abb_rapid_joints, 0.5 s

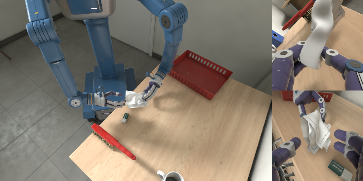R joints 82 -14 61 91 -68 -85, 506 120 92, -9 95 -31, 95 18 27, 56, tips 0 -37 145, 12 36 147, -12 36 147. L joints 81 31 89 106 -78 -141, 495 258 59, 68 -66 -32, -65 -34 -67, 0, tips 0 10 146, 12 -6 148, -12 -7 147. Torso joints 689. Camera 997 153 799, -60 6 -80, 13 99 -2
T_ROB_R: MoveAbsJ [82.5,-14.3,61.4,90.9,-68.0,-85.0], vmax, fine, tool0;
T_ROB_R: g_MoveTo 55.7;
T_ROB_R: Set_thumb [0.0,-37.1,145.5];
T_ROB_R: Set_index [11.5,35.7,146.6];
T_ROB_R: Set_middle [-11.5,35.8,146.5];
T_ROB_L: MoveAbsJ [81.3,31.3,88.7,106.2,-78.0,-141.2], vmax, fine, tool0;
T_ROB_L: g_MoveTo 0.0;
T_ROB_L: Set_thumb [0.0,10.4,146.3];
T_ROB_L: Set_index [11.5,-6.1,147.7];
T_ROB_L: Set_middle [-11.5,-6.5,147.2];
Set_torso [688.7];

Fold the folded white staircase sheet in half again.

T_ROB_R: MoveAbsJ [84.7,-15.6,73.1,102.6,-67.5,-80.3], vmax, fine, tool0;
T_ROB_R: g_MoveTo 56.3;
T_ROB_R: Set_thumb [0.0,-37.2,145.4];
T_ROB_R: Set_index [11.5,35.7,146.3];
T_ROB_R: Set_middle [-11.5,35.5,146.9];
T_ROB_L: MoveAbsJ [79.7,32.0,78.0,94.9,-78.2,-149.3], vmax, fine, tool0;
T_ROB_L: Set_thumb [0.0,0.2,141.7];
T_ROB_L: Set_index [11.5,3.4,143.2];
T_ROB_L: Set_middle [-11.5,1.4,143.6];
